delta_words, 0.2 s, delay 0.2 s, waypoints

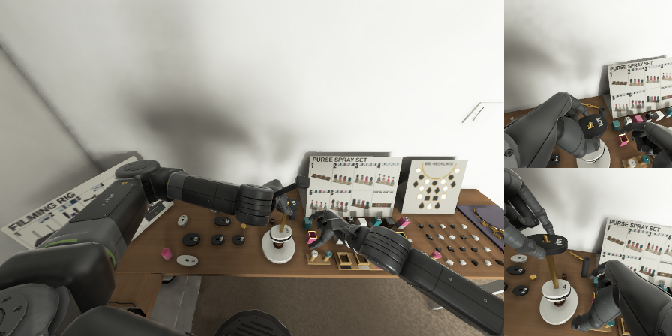R 198 522 276, -45 89 11, 24 0 97, 56, tips 15 -2 125, 15 95 125, 6 43 74, -10 40 66, -21 39 60. L 109 433 320, 53 85 5, 10 0 -99, 28, tips 15 -18 124, 14 -76 125, 6 -45 62, -10 -42 56, -22 -42 51. Base. Head 15 42. Camera 1495, 0 66 75, 100 0 0

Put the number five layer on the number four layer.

R right 1 tipaway 0 open 1t500500500i500500500m500500500r500500500l501500499 L down 70 tipaway 0 close 15t501480496i503520496m500501501r500500500l500500500 B500500500 E501500
